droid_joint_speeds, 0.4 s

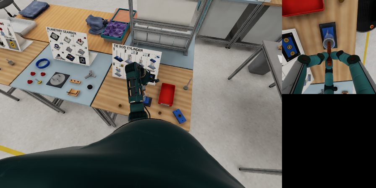R joints -19 26 85 -34 -89 -127, 547 99 1017, 0 0 -100, -76 64 0, 5, tips 0 -10 151, 10 6 152, -9 5 152. Torso joints 842. Base. Camera 95 14 1720, 48 11 -87, 21 -98 0

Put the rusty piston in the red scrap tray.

[0.00, 0.01, 0.04, 0.00, -0.04, -0.03, 0.84, 0.000, 0.000, 0.000, 0.000, 0.000, 0.000, 0.000, 0.000, 0.000, 0.000, 0.000, 0.000, 0.000]
